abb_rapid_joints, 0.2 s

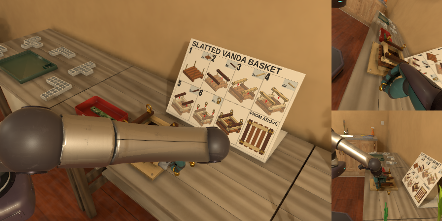R joints 63 59 48 74 -1 74 -108, 515 -204 57, 1 7 -100, 15 99 7, 0, tips 15 41 124, 23 52 125, 6 51 125, -10 42 56, -22 41 51. Torso joints 579. Base. Camera 189 -617 672, 46 65 -61, 81 -58 -1
MoveAbsJ [63.2,58.7,48.4,73.8,-1.3,74.2,-108.1], vmax, fine, tool0;
g_MoveTo 0.0;
Set_thumb [15.2,41.4,123.6];
Set_index [22.9,51.9,125.2];
Set_middle [6.0,50.8,125.0];
Set_ring [-9.9,42.3,56.2];
Set_little [-22.0,41.4,51.1];
Set_torso [579.4];
Set_base [0.0,0.0,0.0];

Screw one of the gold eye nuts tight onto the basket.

MoveAbsJ [63.5,54.7,50.6,73.2,0.2,79.2,-107.2], vmax, fine, tool0;
Set_thumb [16.4,55.6,117.7];
Set_index [21.6,44.5,121.9];
Set_middle [5.4,42.9,120.9];
Set_ring [-10.7,42.9,55.5];
Set_little [-21.5,41.5,51.7];
Set_base [0.0,0.2,0.0];
